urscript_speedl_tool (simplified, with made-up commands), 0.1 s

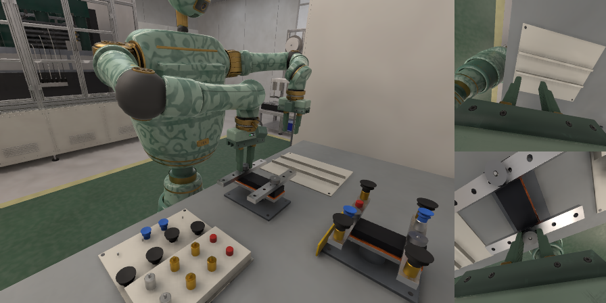R 59 295 605, 0 100 0, -82 0 -57, 27. L 256 243 831, 0 100 0, 73 0 -69, 37. Base. Camera 393, 1 38 92, 100 -2 0

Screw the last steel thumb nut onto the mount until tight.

right: speedl(in_tool([0.000, 0.000, 0.000, 0.01, -0.01, 2.07]), a=5)
right: rq_move(215)
left: speedl(in_tool([0.000, 0.000, 0.000, 0.00, 0.00, 0.00]), a=5)
left: rq_move(170)
set_base([0.000, 0.000, 0.00])
